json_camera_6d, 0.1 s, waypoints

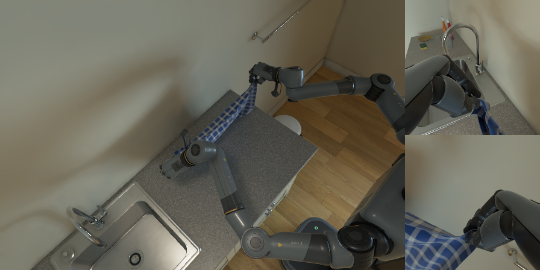R 227 -247 1271, -22 22 95, -71 -70 0, 0, tips 14 39 124, 24 50 125, 6 51 126, -13 48 121. L -148 122 1145, -30 10 95, 75 -59 30, 0, tips 15 -39 123, 24 -52 125, 6 -51 126, -13 -47 121. Camera 2276, -11 -50 -86
{"right": {"position": [0.227, -0.247, 1.271], "rotation": [-0.666, 0.676, -0.314, -0.712, -0.703, -0.004], "gripper": 0.000, "thumb": [0.014, 0.039, 0.124], "index": [0.024, 0.050, 0.125], "middle": [0.006, 0.051, 0.126], "ring": [-0.013, 0.048, 0.121]}, "left": {"position": [-0.148, 0.122, 1.145], "rotation": [-0.588, -0.802, -0.101, 0.751, -0.588, 0.299], "gripper": 0.000, "thumb": [0.015, -0.039, 0.123], "index": [0.024, -0.052, 0.125], "middle": [0.006, -0.051, 0.126], "ring": [-0.013, -0.047, 0.121]}}

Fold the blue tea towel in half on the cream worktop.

{"right": {"position": [0.261, -0.207, 1.278], "rotation": [-0.666, 0.676, -0.315, -0.716, -0.698, 0.016], "gripper": 0.000, "thumb": [0.022, 0.074, 0.107], "index": [0.022, 0.028, 0.114], "middle": [0.006, 0.038, 0.119], "ring": [-0.012, 0.048, 0.121]}, "left": {"position": [-0.116, 0.157, 1.144], "rotation": [-0.620, -0.785, 0.010, 0.753, -0.591, 0.290], "gripper": 0.000, "thumb": [0.021, -0.072, 0.106], "index": [0.022, -0.033, 0.115], "middle": [0.006, -0.038, 0.119], "ring": [-0.012, -0.048, 0.121]}}
